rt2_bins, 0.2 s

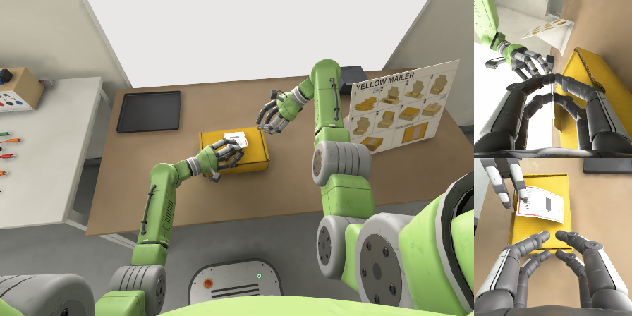R 590 -172 879, -1 62 -78, 100 1 0, 7, tips 18 -12 147, 18 12 147, -18 11 147, -18 -12 147. L 511 -70 867, 36 -92 -14, -25 5 -97, 0, tips 18 7 143, 18 -2 142, -18 -4 143, -18 5 143. Base. Camera 100 -10 1534, 49 -7 -87, -13 -99 0

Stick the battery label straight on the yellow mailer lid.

0 130 146 131 101 129 128 255 128 131 127 128 124 126 128 123 126 128 132 127 127 129 125 128 128 128 255 128 128 128 128 128 128 128 128 128 128 128 128 128 128 128
